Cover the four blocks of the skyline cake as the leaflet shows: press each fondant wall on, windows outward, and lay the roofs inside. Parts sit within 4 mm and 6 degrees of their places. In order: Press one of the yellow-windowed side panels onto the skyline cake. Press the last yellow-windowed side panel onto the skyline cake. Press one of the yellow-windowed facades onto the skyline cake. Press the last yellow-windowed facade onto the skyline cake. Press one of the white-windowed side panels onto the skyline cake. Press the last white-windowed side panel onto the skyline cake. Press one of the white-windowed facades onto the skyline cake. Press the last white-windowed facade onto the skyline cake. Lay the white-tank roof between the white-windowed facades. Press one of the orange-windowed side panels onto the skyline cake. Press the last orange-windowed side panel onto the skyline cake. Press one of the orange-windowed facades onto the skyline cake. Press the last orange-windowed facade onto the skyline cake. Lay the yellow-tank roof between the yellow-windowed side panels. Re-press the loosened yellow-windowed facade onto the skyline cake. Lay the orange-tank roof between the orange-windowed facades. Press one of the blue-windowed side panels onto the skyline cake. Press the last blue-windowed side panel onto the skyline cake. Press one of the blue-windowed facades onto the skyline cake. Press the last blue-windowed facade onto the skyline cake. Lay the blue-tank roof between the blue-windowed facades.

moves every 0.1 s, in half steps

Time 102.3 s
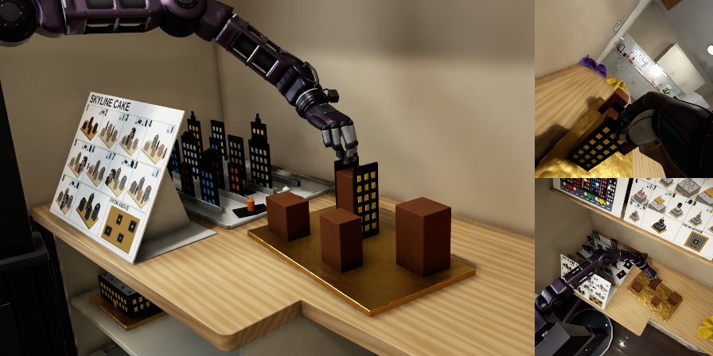C518 R532582527515595473546469417001t512533605i520546606m506546606r491535550l482534545e457508555

R497498497
R497500497
hold
R497500497
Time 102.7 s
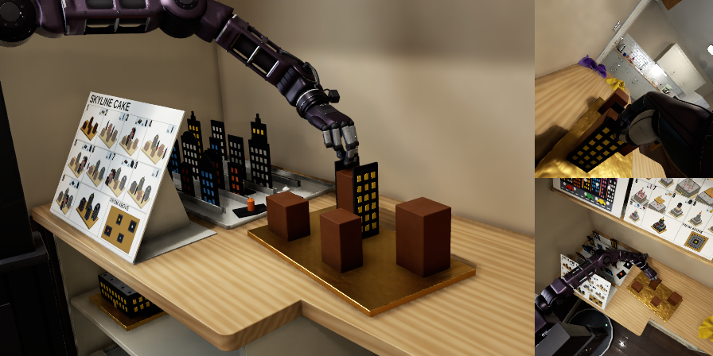C518 R532582527515595473546469417001t512532605i520546605m506546605r491535550l482534545e457509555

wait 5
Rt501504499i500499499m500499499
Rt500501500i500501500m500500501
R496500498t500498500i500502500m500502500
Rt500496500i500504500m500504500
R497500501t500495499i500505500m500505499r500500501l500500501
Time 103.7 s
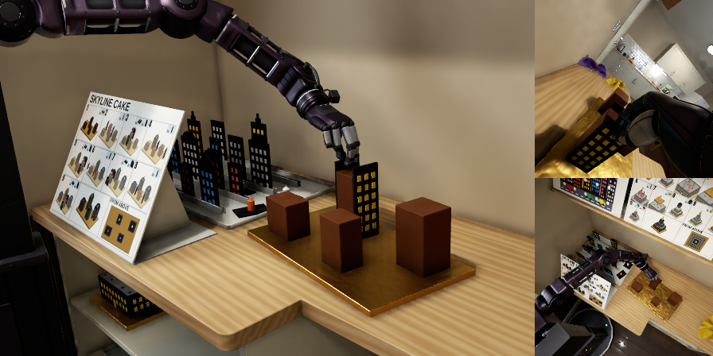C518 R532582526515595473546469417006t512529605i520547605m506547605r491535550l482534545e457509555

Rm500504500r500499503l500499502
Rt500499499r500498503
Rt500498500i500504500m500504500r500499503l501499502
Ri500503500l500500501
